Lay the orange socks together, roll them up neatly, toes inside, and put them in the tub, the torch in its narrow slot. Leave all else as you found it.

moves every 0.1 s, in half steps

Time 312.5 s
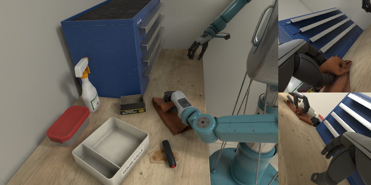C535 R568614488468593480421462451051t515514624i521579625m504579625e656539535 L521620395465568564525573437016t515470625i521439625m504439625e600575323

Le521520532
Le523522540
L502500495493500495500t500502500i500498501m500497501e516510521
L504500486479502491500t500511501i500487502m500487502e502488478
L506494481468504487500t500521500i500476501m500476501e484464441
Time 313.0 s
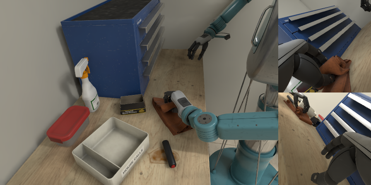C535 R568614488468593480421462451051t515514624i521579625m504579625e656539535 L522620394467573560527568432023t515473625i521435626m504435626e604578327

L507492480466506487500t500522500i500476500m501481500
L506494481464504488500i500484499m501484499
L506496481465504489500t500508499
L505494484468504490500t500505499
L505494484469504489500t500502500
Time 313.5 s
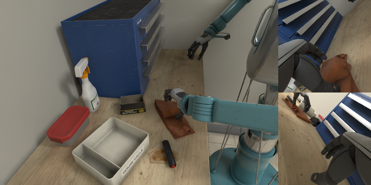C535 R568614488468593480421462451051t515514624i521579625m504579625e656539535 L524619388478591535529540413069t515495624i522411626m504411626e592562308

L503492489468504490500
L504490495466502491500
L501484502464500492500
L497482504462500493500
L494474506462502493500
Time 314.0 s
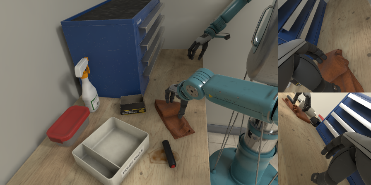C535 R568614488468593480421462451051t515514624i521579625m504579625e656539535 L524616386485599505529509405070t515496625i522411626m505410626e580556306

L493466508463504495500
L495470507473504496500
L497484504486502499500
hold
hold
